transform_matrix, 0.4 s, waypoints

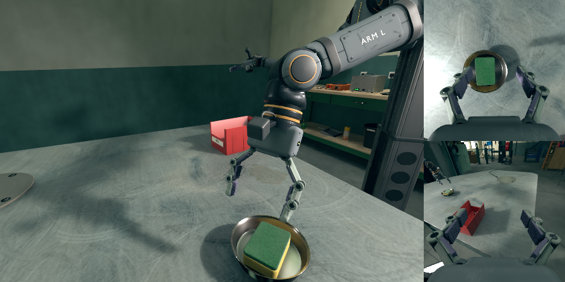R 656 -160 360, 33 92 -21, 94 -35 -6, 106. L 359 750 141, 16 32 -93, 97 -22 9, 90. Camera 310 1043 367, 38 -86 -35, -92 -39 -4
right matrix: 0.130 0.936 0.327 0.656 0.179 -0.347 0.921 -0.160 0.975 -0.061 -0.213 0.360; gripper: 0.106
left matrix: 0.176 0.971 0.162 0.359 0.922 -0.220 0.317 0.750 0.344 0.094 -0.934 0.141; gripper: 0.090

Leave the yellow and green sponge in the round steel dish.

done
